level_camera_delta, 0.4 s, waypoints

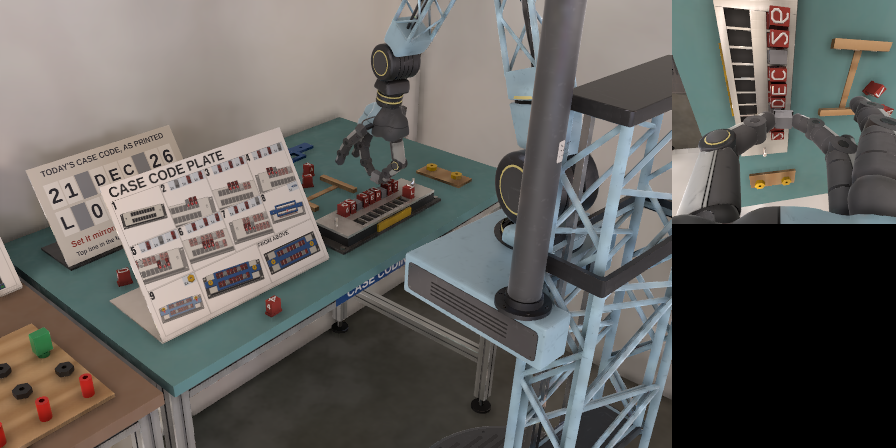R 96 725 1600, -11 99 11, -71 -16 69, 19, tips 0 -23 175, 30 94 176, 0 19 178, -30 96 176. Base. Camera 830, 0 48 88, 100 0 0

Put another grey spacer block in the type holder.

R563515484502498502485t500510496i500501500m500485494r500500500 B500500500
